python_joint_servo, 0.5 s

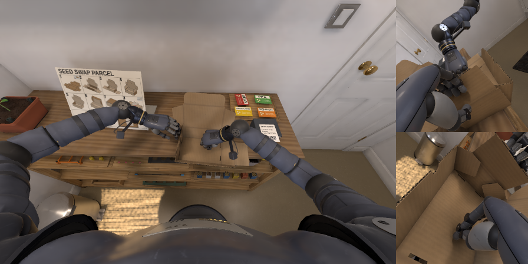R joints 28 31 -50 101 59 -61 -41, 451 -54 835, 12 0 -99, 12 99 1, 0, tips 14 53 121, 20 41 121, 7 53 124, -13 51 122, -28 53 110. L joints 56 52 -77 94 -51 53 97, 455 123 929, -4 -37 -93, 10 92 -37, 24, tips 16 -34 121, 21 -72 124, 4 -74 124, -12 -81 122, -28 -83 109. Torso joints 765. Base. Head 0 56. Camera 120 1 1465, 56 0 -83, 0 -100 0
right.servo_j([0.482, 0.544, -0.876, 1.766, 1.025, -1.070, -0.713])
right.gripper.move(0.000)
right.move_thumb(0.014, 0.053, 0.121)
right.move_index(0.020, 0.041, 0.121)
right.move_middle(0.007, 0.053, 0.124)
right.move_ring(-0.013, 0.051, 0.122)
right.move_little(-0.028, 0.053, 0.110)
left.servo_j([0.979, 0.912, -1.349, 1.635, -0.892, 0.929, 1.699])
left.gripper.move(0.024)
left.move_thumb(0.016, -0.034, 0.121)
left.move_index(0.021, -0.072, 0.124)
left.move_middle(0.004, -0.074, 0.124)
left.move_ring(-0.012, -0.081, 0.122)
left.move_little(-0.028, -0.083, 0.109)
torso.move(0.765)
base.move(0.000, 0.000, 0.000)
head.move(0.001, 0.976)

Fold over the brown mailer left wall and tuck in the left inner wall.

right.servo_j([0.474, 0.541, -0.885, 1.745, 1.028, -1.068, -0.724])
right.move_thumb(0.020, 0.082, 0.102)
right.move_index(0.019, 0.030, 0.115)
right.move_middle(0.005, 0.039, 0.119)
left.servo_j([0.973, 0.883, -1.348, 1.628, -0.890, 0.918, 1.695])
left.gripper.move(0.053)
left.move_thumb(0.015, -0.014, 0.125)
left.move_index(0.021, -0.080, 0.125)
left.move_middle(0.004, -0.084, 0.125)
left.move_ring(-0.012, -0.080, 0.122)
